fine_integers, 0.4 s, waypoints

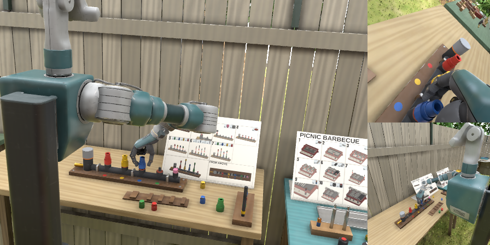R 525 -98 87, 0 0 -100, -17 99 0, 36, tips 15 21 124, 24 72 125, 6 73 125, -10 40 66, -21 39 59. Base. Camera -869 -568 745, 93 20 -30, 22 -97 5
52488,-9764,8675,-2644,31291,-61,3607,1493,2120,12395,2358,7201,12545,624,7253,12508,-970,3993,6576,-2097,3858,5929,0,0,0

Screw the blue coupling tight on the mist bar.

52531,-9638,8701,-14599,27812,-55,3592,1500,2128,12396,2356,7194,12542,654,7284,12515,-976,4018,6517,-2075,3859,5930,-4,-5,1
